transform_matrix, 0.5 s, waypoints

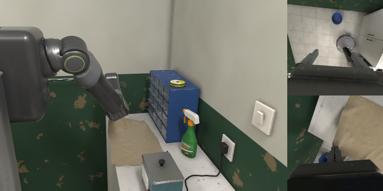R 569 -407 1003, 17 -3 -98, -83 -55 -13, 1. L 310 319 1370, 0 0 -100, 0 -100 0, 110. Camera -749 -281 1576, 92 -22 -34, -22 -98 3
right matrix: 0.534 -0.828 0.171 0.569 -0.836 -0.547 -0.033 -0.407 0.121 -0.125 -0.985 1.003; gripper: 0.001
left matrix: 1.000 -0.001 -0.002 0.310 -0.001 -1.000 0.000 0.319 -0.002 0.000 -1.000 1.370; gripper: 0.110

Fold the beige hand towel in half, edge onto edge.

right matrix: 0.260 -0.902 0.344 0.493 -0.956 -0.291 -0.041 -0.403 0.137 -0.318 -0.938 1.072; gripper: 0.000
left matrix: 1.000 0.000 -0.001 0.311 0.000 -1.000 0.000 0.320 -0.001 0.000 -1.000 1.370
